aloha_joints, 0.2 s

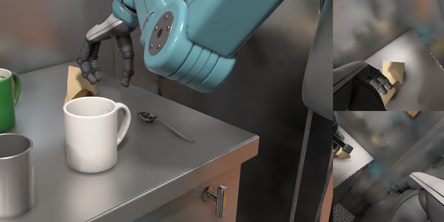R joints 20 -5 -27 130 -14 -115 18, 398 -97 216, 0 0 -100, 100 0 0, 96, tips 15 -12 123, 21 106 124, 4 106 125. L joints 32 12 -37 85 0 -83 54, 530 153 58, -5 -2 -100, -94 -33 5, 50, tips 15 -14 124, 21 -79 125, 4 -79 125. Torso joints 465. Camera -209 740 400, 65 -65 -40, -70 -71 2
[0.562, 0.210, -0.641, 1.492, -0.007, -1.443, 0.934, 0.52, 0.015, -0.014, 0.124, 0.021, -0.079, 0.125, 0.004, -0.079, 0.125, 0.348, -0.086, -0.467, 2.275, -0.244, -1.999, 0.321, 1.00, 0.015, -0.012, 0.123, 0.021, 0.106, 0.124, 0.004, 0.106, 0.125, 0.465]

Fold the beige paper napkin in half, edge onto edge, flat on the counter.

[0.545, 0.215, -0.642, 1.572, -0.012, -1.510, 0.938, 0.52, 0.015, -0.014, 0.124, 0.021, -0.080, 0.125, 0.004, -0.080, 0.125, 0.347, -0.086, -0.467, 2.275, -0.244, -1.998, 0.320, 1.00, 0.015, -0.012, 0.123, 0.021, 0.106, 0.124, 0.004, 0.106, 0.125, 0.465]
